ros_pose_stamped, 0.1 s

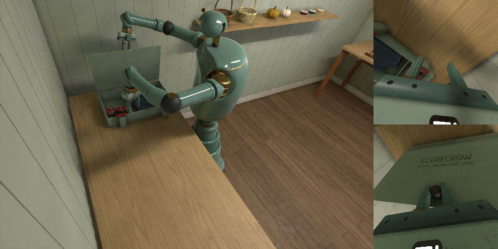R 586 -253 359, 8 41 -91, -87 -41 -27, 25. L 499 212 272, 0 0 -100, 59 81 0, 60. Base. Camera 349 1172 1103, -12 -70 -70, -99 7 10
right_pose: {position: {x: 0.5862, y: -0.2528, z: 0.3594}, orientation: {x: -0.835, y: 0.505, z: 0.073, w: 0.203}}
right_gripper: {position: 0.0255}
left_pose: {position: {x: 0.4990, y: 0.2118, z: 0.2724}, orientation: {x: 0.308, y: 0.951, z: -0.002, w: 0.002}}
left_gripper: {position: 0.0602}
base: {forward: 0.0000, left: 0.0000, turn_left: 0.000}

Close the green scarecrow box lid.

right_pose: {position: {x: 0.5671, y: -0.2075, z: 0.3544}, orientation: {x: -0.846, y: 0.499, z: 0.073, w: 0.174}}
right_gripper: {position: 0.0177}
left_pose: {position: {x: 0.4994, y: 0.2118, z: 0.2719}, orientation: {x: 0.308, y: 0.951, z: -0.002, w: 0.003}}
base: {forward: 0.0002, left: -0.0001, turn_left: 0.000}
